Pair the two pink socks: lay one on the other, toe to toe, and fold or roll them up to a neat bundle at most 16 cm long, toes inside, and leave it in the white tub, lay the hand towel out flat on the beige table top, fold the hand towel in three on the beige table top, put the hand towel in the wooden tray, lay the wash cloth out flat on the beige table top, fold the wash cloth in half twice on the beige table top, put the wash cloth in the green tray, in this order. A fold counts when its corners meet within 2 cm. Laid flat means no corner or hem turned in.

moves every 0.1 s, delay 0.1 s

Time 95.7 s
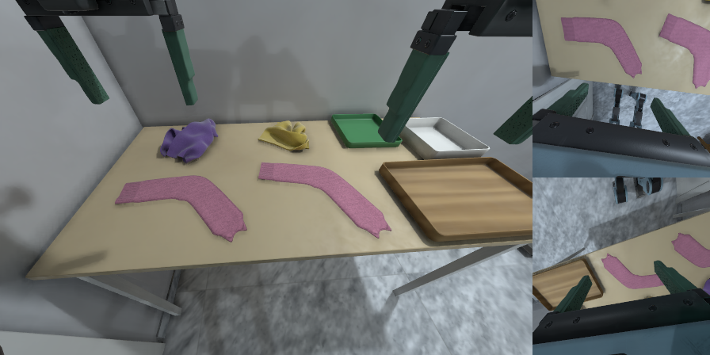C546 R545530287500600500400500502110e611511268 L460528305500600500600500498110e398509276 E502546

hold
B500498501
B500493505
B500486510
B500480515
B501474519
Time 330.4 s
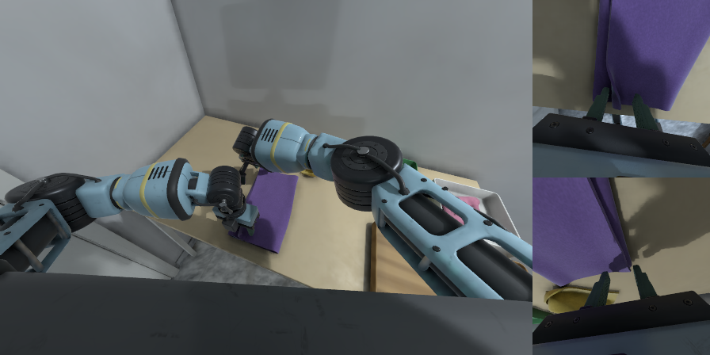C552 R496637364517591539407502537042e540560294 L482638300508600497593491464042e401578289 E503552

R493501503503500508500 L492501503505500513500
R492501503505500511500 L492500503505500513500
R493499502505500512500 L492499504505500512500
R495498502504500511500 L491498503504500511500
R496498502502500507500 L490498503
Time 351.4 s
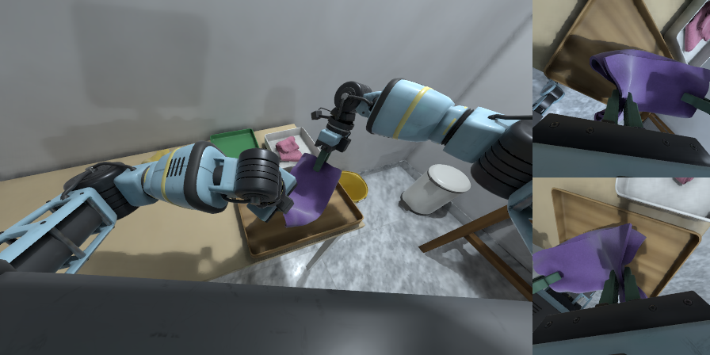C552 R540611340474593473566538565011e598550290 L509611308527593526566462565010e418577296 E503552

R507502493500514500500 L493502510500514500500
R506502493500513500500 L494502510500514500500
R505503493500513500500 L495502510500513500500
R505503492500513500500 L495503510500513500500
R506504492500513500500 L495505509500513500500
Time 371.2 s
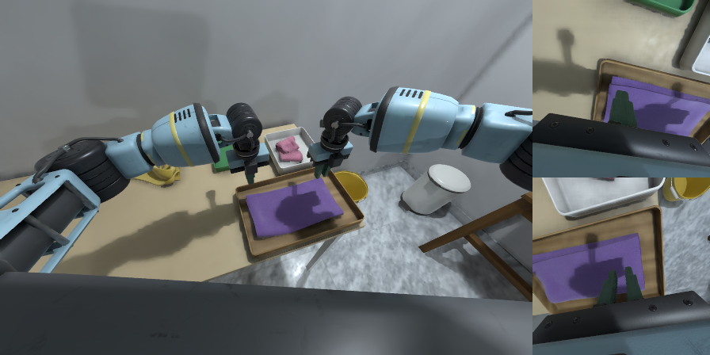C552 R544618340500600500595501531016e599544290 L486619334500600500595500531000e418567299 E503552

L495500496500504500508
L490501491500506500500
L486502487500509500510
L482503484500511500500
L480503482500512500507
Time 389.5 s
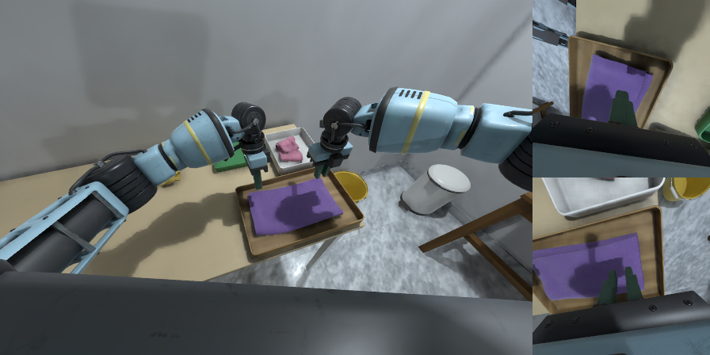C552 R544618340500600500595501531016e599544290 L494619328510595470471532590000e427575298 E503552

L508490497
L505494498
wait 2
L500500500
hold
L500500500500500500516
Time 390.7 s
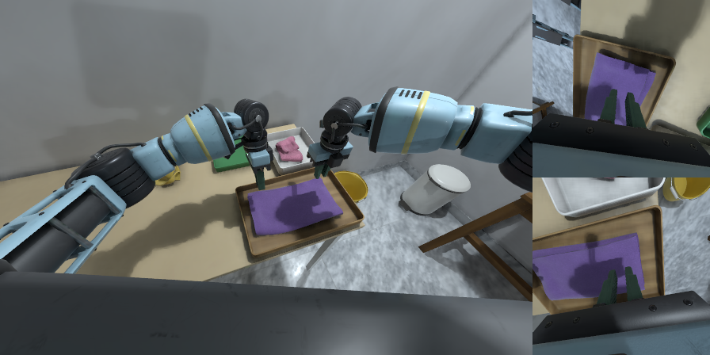C552 R544618340500600500595501531016e599544290 L494618328509595470471532590016e428572299 E503552

L484517508502500500500
L486519508
L489519506501500501500
L493519505
L496518505501500500500
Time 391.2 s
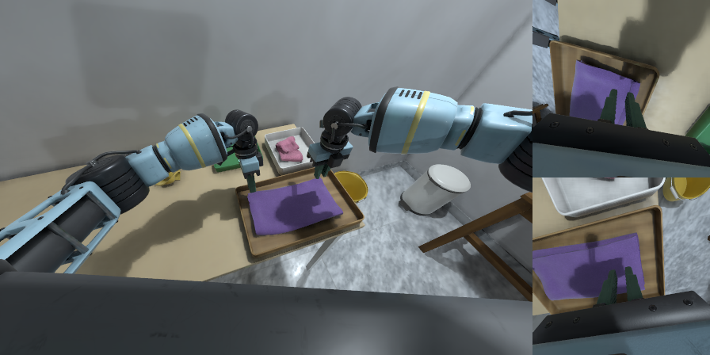C552 R544618340500600500595501531016e599544290 L487629333508596472470529591016e424575297 E503552

L498519504
L500519504
L500517503
L500514502
L500511501
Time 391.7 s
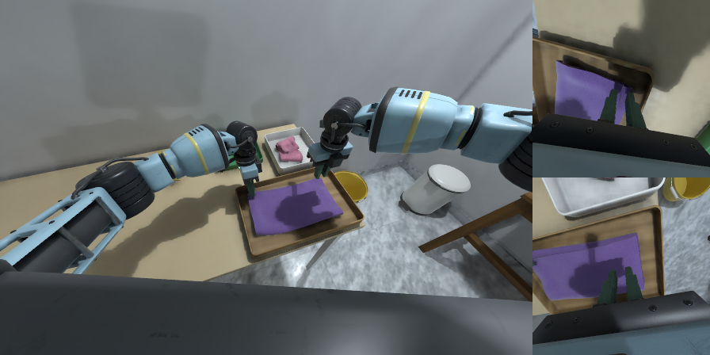C552 R544618340500600500595501531016e599544290 L486639334509596472470529591016e426579296 E503552

L500509501
L500506501
L500504500
L500503500
hold
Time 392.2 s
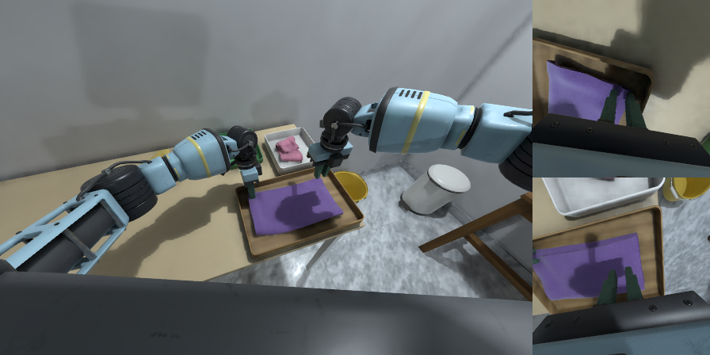C552 R544618340500600500595500531016e599544290 L486641335509596472471529591016e427580296 E503552

hold
L499502500500500500496
L499502501499500500500
L499502501498500500497
L499502502498500499500
L499502502498499499497
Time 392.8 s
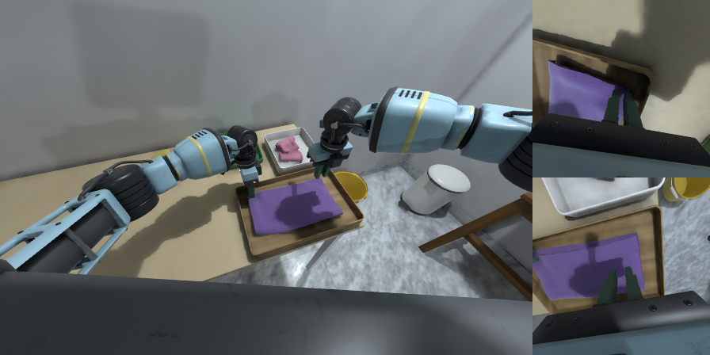C552 R543618340500600500595501531016e599544290 L486641335509595470471531591009e427580296 E503552

L499503502498499500500
L499503501498500500505
hold
hold
hold
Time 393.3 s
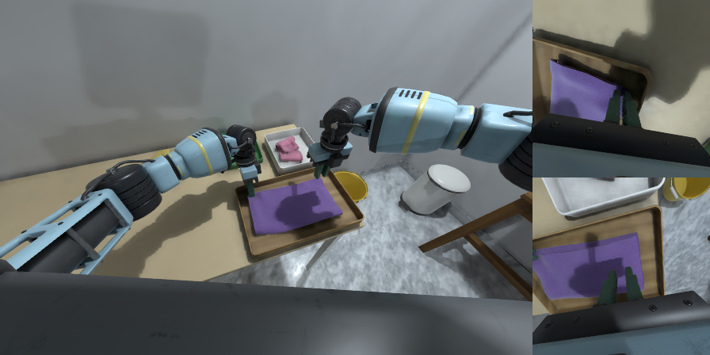C552 R543618340500600500595501531016e599544290 L486641336511594468471534589006e429580297 E503552

L499502500
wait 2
L499501500
L499500500
L499497500
L499494500
L499490499
L500487499
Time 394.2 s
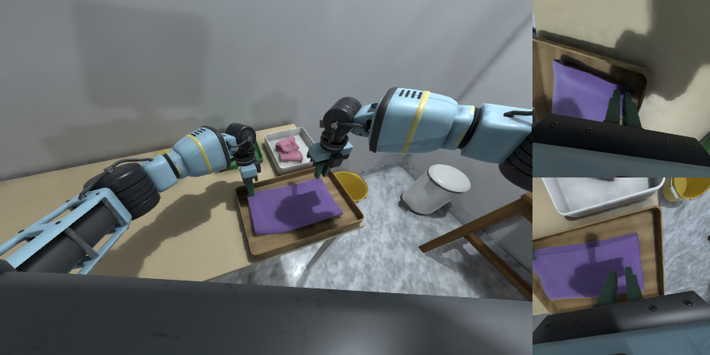C552 R544618340500600500595501531016e599544290 L485639335510594468471534589006e428579297 E503552

L501485499
L501483499
L501480498
L502478497
L502477496
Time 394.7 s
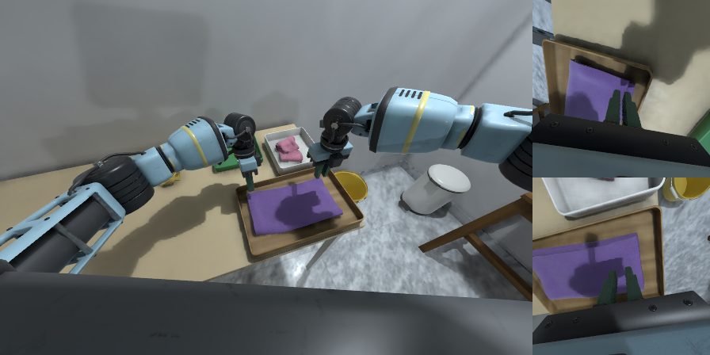C552 R544618340500600500595501531016e599544290 L486630335510594468471534589006e426576298 E503552

L502478495
L500484496
L499490497
hold
hold
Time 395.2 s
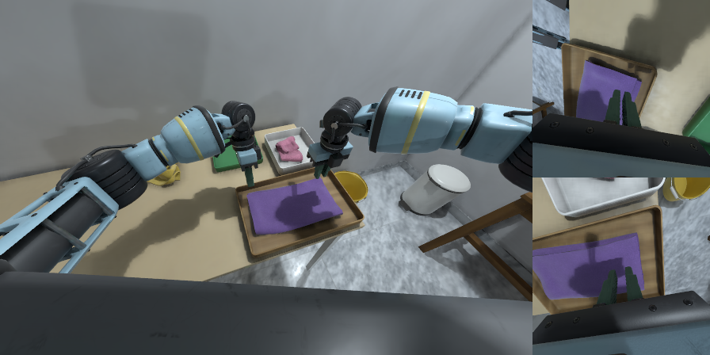C552 R544618340500600500595501531016e599544290 L486621333510594468471534589006e424572299 E503552

hold
B500501501
B500505504
L500500500 B500510508
B500515512
B499520516
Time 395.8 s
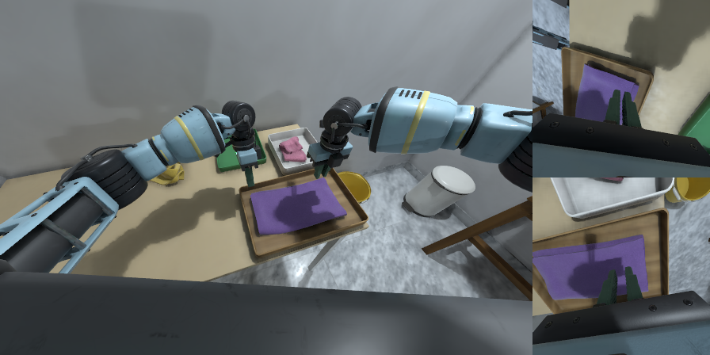C552 R543618340499600500595501531016e599544290 L486621333510594468471534589006e423572299 E503552

B499525520
B499528523
B499531525
B499534528
B499535529
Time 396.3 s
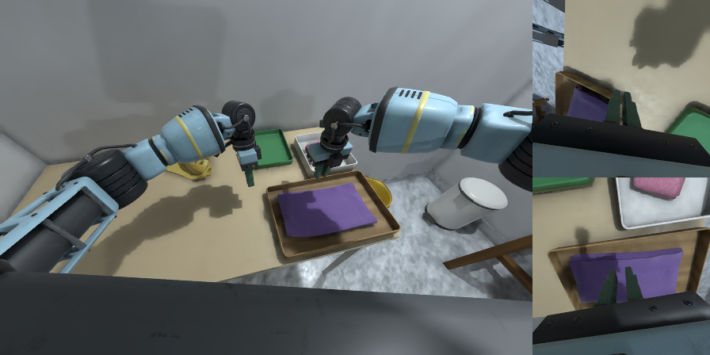C552 R543618340500600499595501531016e601544289 L486621333510594468471534589006e426572299 E503552

B499536529
B499536529
B499536529
B499534528
B499531526
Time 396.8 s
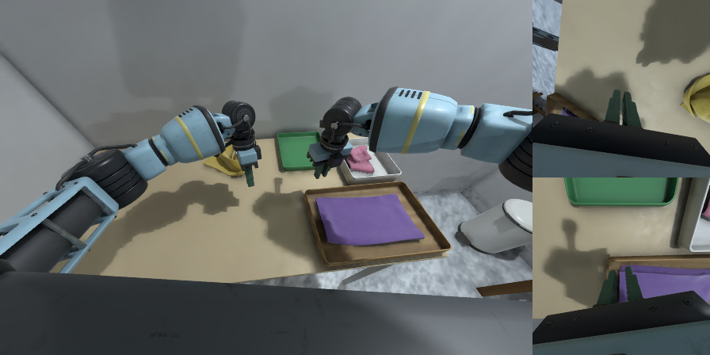C552 R544618340500600499595500531016e599544290 L487621333510594468471534589006e424572299 E503552

B499529523
B499525520
B499521517
B499516514
B500512510
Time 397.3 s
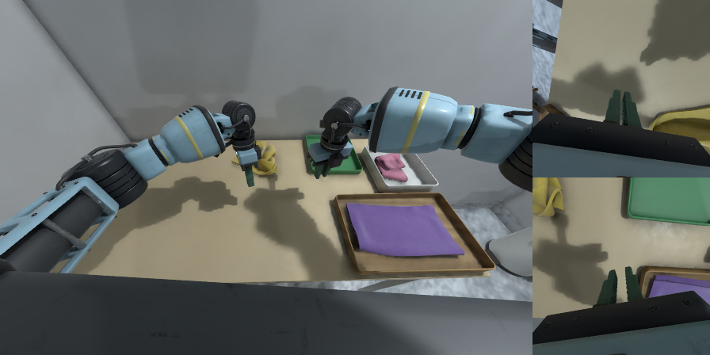C552 R544618340500600499595500531016e599544290 L487621333510594468471534589006e424572299 E503552

B500506505
hold
hold
hold
hold
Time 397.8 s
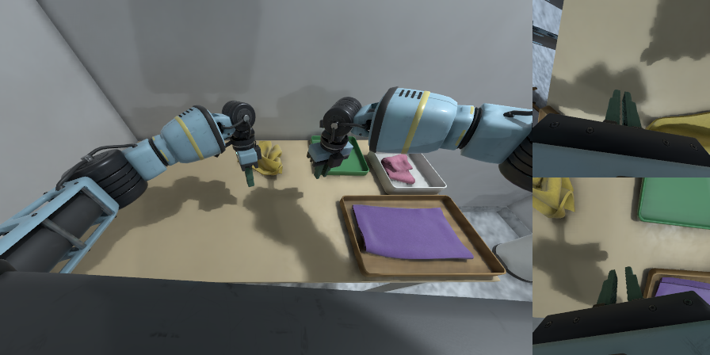C552 R543618340500600500595501531016e599544290 L486621333510594468471534589006e423572299 E503552

L499500500
hold
hold
R500500500500499500500
L499500501501501500500
R500500500500497500500 L498500503501502500500
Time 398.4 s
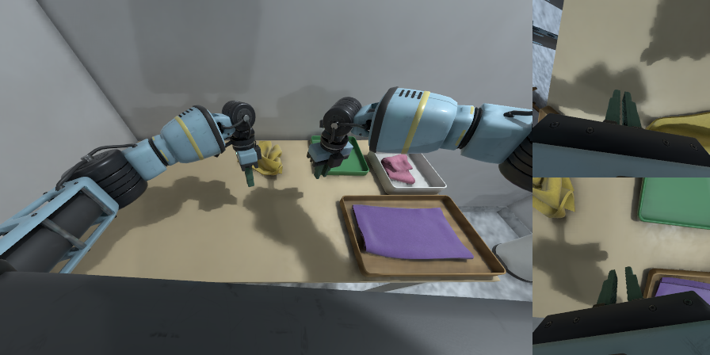C552 R543618340500600500595501532016e599544290 L486621333510594468471534590006e423572299 E503552

R500500500500496500500 L498500503502503500500
R500500501500494500500 L497501504502504500500
R500500501500493500500 L496501505503505500500
R500500501501491500500 L496500505503506499500
R500500501501490500500 L496500506504506499504
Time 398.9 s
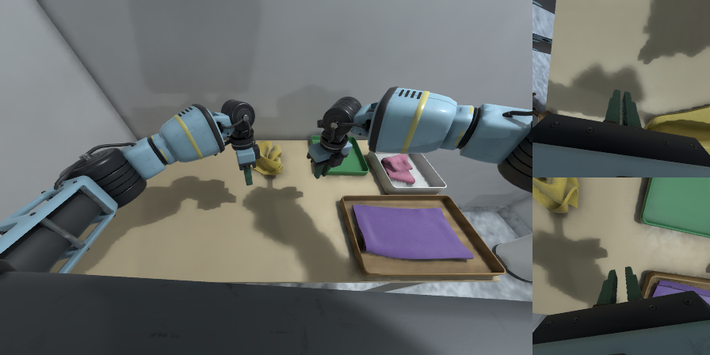C552 R543618340500600500591500541016e599544290 L485621335508595471478530593006e423571299 E503552

R501500502500488500500 L495501507505507500500
R500500502500487500500 L495501508505509500500
R500500502501485500500 L494501509505510499500
R500501502501484499504 L493500510506511499504
R499501502500483499500 L493500511506511500500
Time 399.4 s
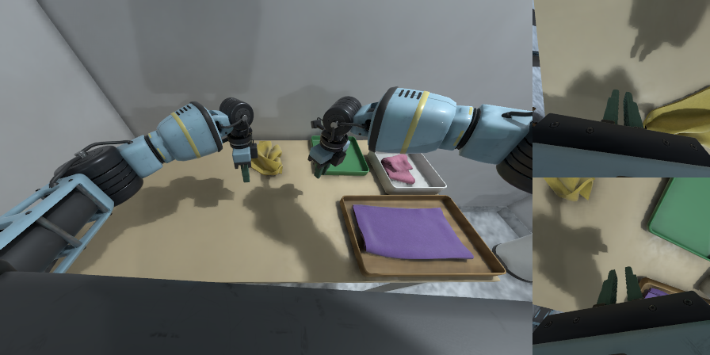C552 R544618341500600501578500563016e599545290 L482622339505598479494521597014e421570299 E503552

R499500502500482500500 L494500513506512500500
R500500502501482500500 L495500512506512499500
R500500503501482500500 L495501512506512499504
R499500503501482499500 L495501512506512500500
R499501503501482499500 L495500513505512500500
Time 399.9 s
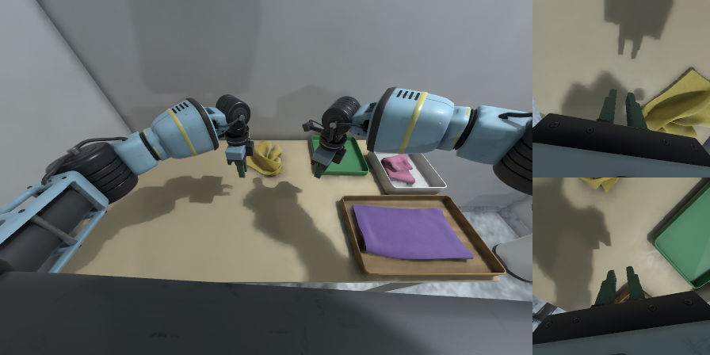C552 R543618342500600502552498585020e598545290 L479622346503599489516510598018e420568299 E503552

R499501503501482500500 L496500513505512500500
R499500502500482500504 L497500512505513500504
R499500502501482499500 L496500511505513500500
R498501502501483499500e498497501 L496500511504512500500
R498501502501482499500 L496500511504512501500
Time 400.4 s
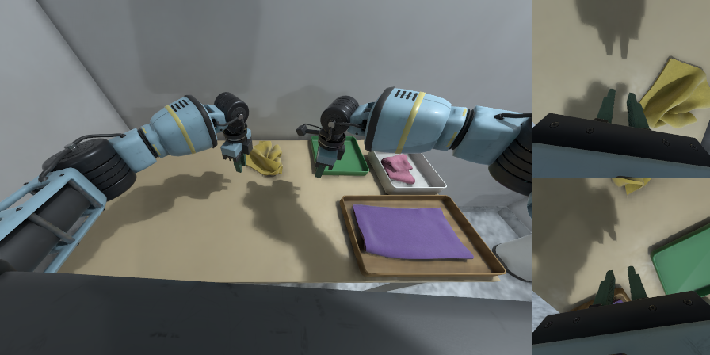C552 R543619344500600504520496598024e597545291 L476622352501600498539501592022e420566300 E503552

R499500503501482500500 L498501511504512501503
R499500504501482500500 L499500511503512500500
R498501504500483499500 L499501512503512501500
R497501503500483499500 L499502513503513501500
R498501503501482499504 L499502512503513501500
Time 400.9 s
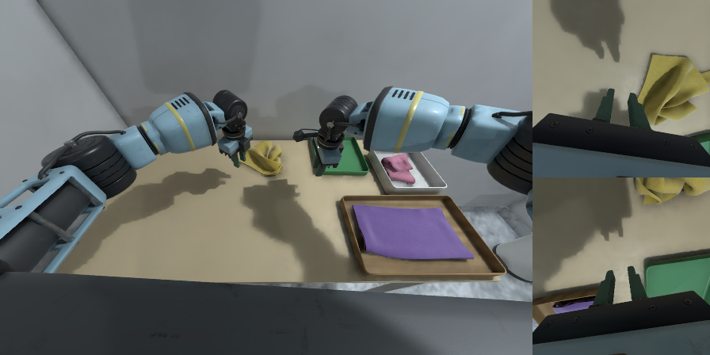C552 R541619345500600505486495599024e596546291 L475622358500600505560497580025e422565300 E503552

R499501504502482499500 L499502512503512501500
R498502504502483499500 L500503512503512501504
R497502504502483498500 L499505512503513501500
R496502504502482498500 L499505512503513501500
R496503504501482498500 L500506512503512502500
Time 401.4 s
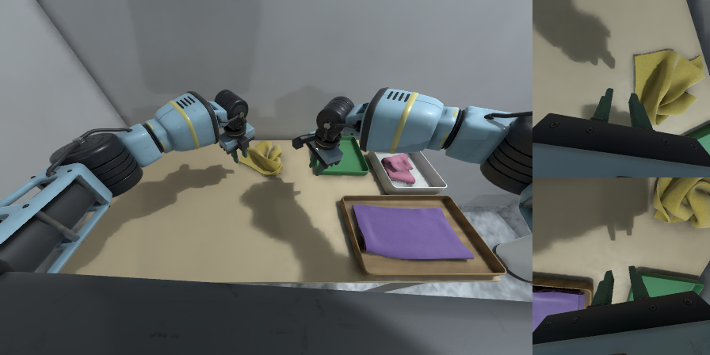C552 R540620347501600508454493588028e595546292 L475624365500600510578494563029e425564301 E503552

R496503504502483498503 L501506512504512502500
R496503504502483498500 L501506512503513501500
R497503504502482498500 L500506512503513501503
R497503505502483498500 L500507512503512502500
R497502505502484498500 L500507512503511502500
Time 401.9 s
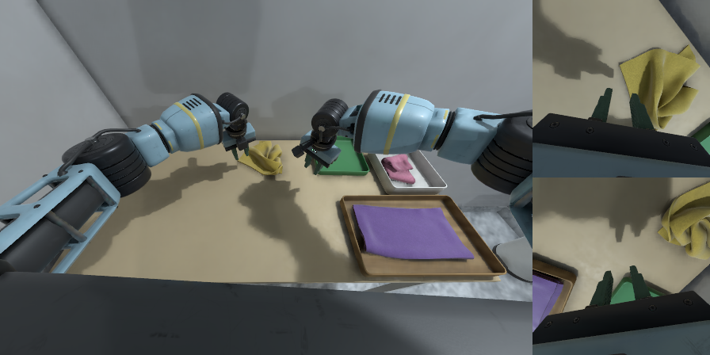C552 R538621350501599512426493567031e593547292 L475627372500599516590494542032e430565301 E503552

R497502504502485498500e496497501 L500506511502511502500
R497502503502486498500 L500506509502510502500
R497501503502488498500 L500505509502508501500
R497502503501490499500 L500505508501507501500
R497501503501491499500 L501502507501507501500
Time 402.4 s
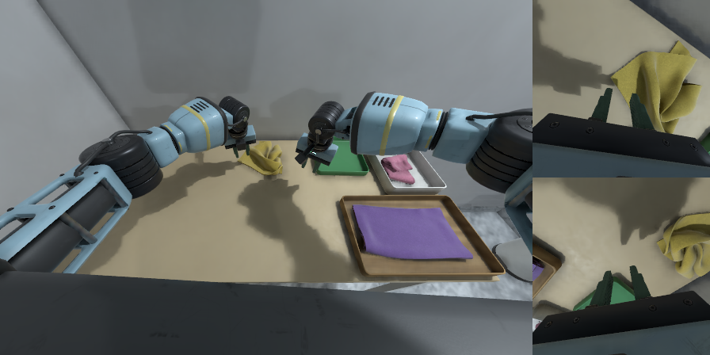C552 R537623352501599516411494545031e591547293 L475631378500598519597495525032e436565302 E503552

R498502502501493499503 L500502506501506501500
R498502501501494499500 L500502505501504501500
R498501501501495500500 L500502504501503501500
R499500500500497500500
R499500500500498500500 L500501501501502500500
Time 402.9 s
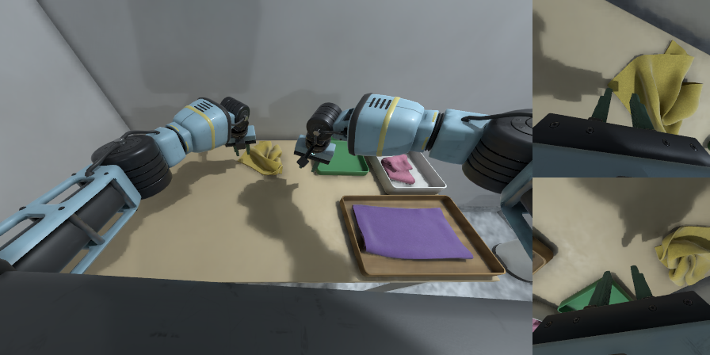C552 R535623353500598517406494535034e590548293 L475632380500598520599497516032e439565302 E503552

hold
L500500500500500500500
hold
hold
hold
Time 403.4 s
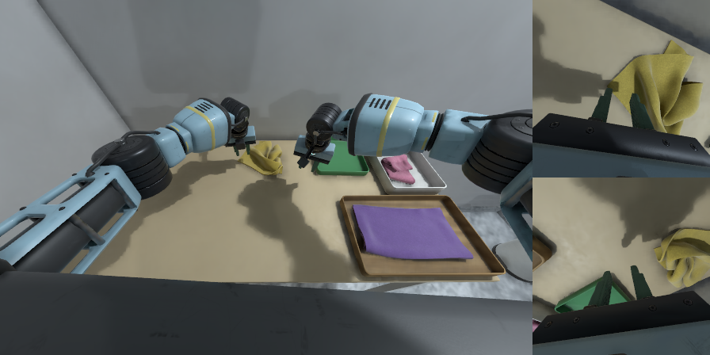C552 R535623353500598517406494533034e590548293 L475632380500598521599497515032e439566301 E503552

L500501501
L500503502502499501500
L501507502503497502500
L501510502504496502500
L501512503504497502500
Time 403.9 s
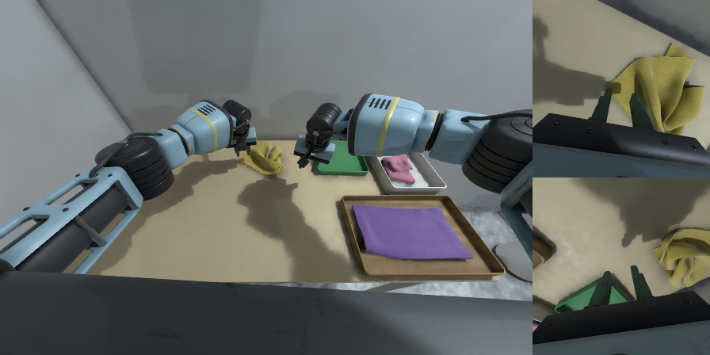C552 R535623353500598517406494533034e590548293 L475635381497597525598498518032e440567301 E503552

L500513504504497502500
L500513502503497501500
L500513501
L500511501
L501509501500500501500
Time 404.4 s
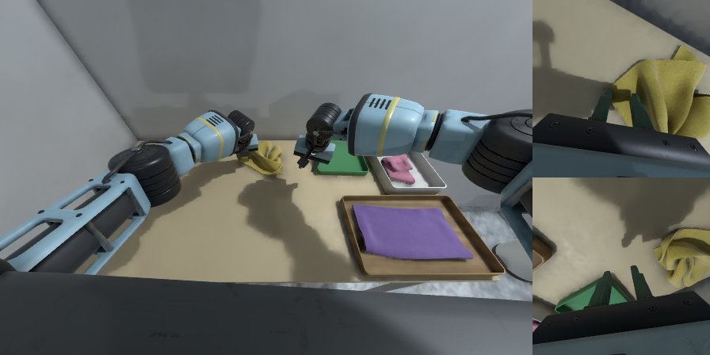C552 R535623353500598517406494533034e590548293 L475642382495596529598499522032e444570300 E503552

L500506501
L500504500500500500500
hold
hold
L500503500
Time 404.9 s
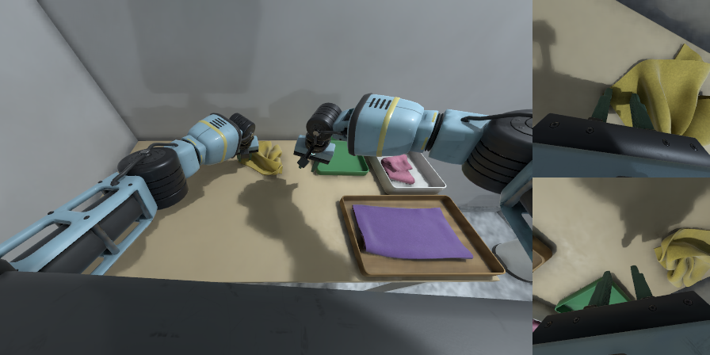C552 R535623353500598517406494533034e590548294 L475643383494596529598500522032e447571300 E503552

L500503500500500500495
L501503500
L502504500500500500496
hold
L503503499500500500496
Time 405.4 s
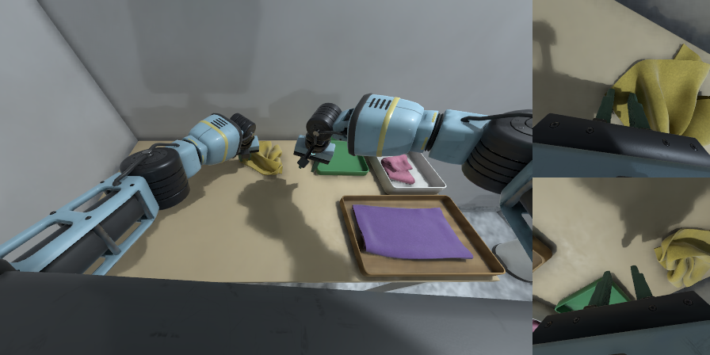C552 R535623353500598517406494533034e590548294 L476643383494595529598500522024e448571300 E503552

L504503499
L503503499499500500497
L502503499
L502504499500500500496
L503504499
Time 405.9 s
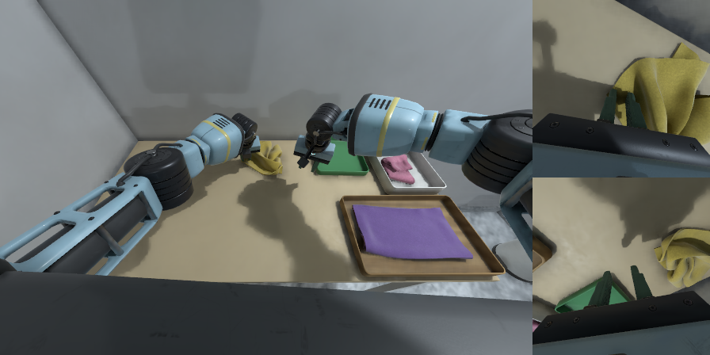C552 R535624353500598517406494533034e590548294 L477643383494596529598500522014e450571299 E503552

L502504499499500500497
L503503500
L503503500500500500497
hold
L500503499
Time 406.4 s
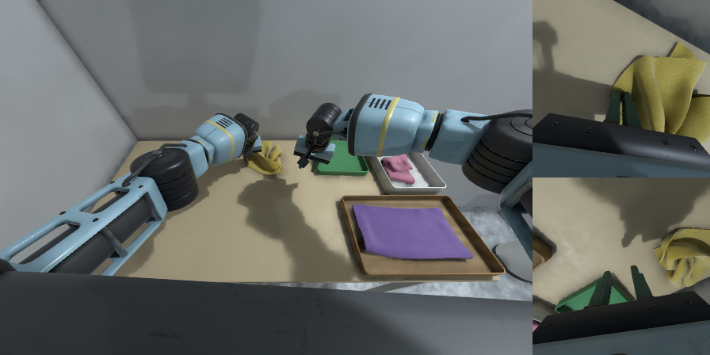C552 R535624353500598517406494533034e590548294 L478643383493595529598500522006e453570299 E503552

hold
L501504499499500499497
hold
L501504499
hold
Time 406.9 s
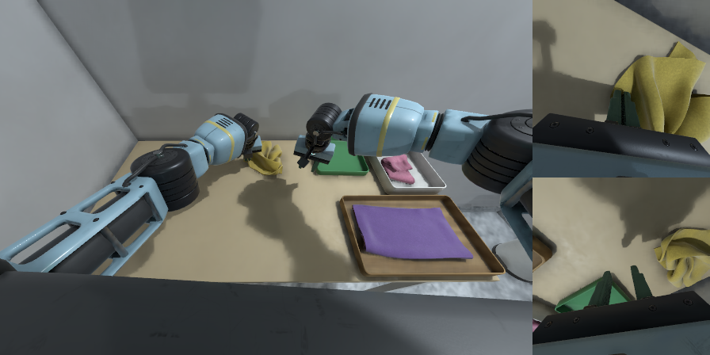C552 R535623353500598517406494533034e590548294 L478643383494596529598499522004e453570299 E503552

hold
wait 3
L500502499
L500499499
L499493498
L499486497
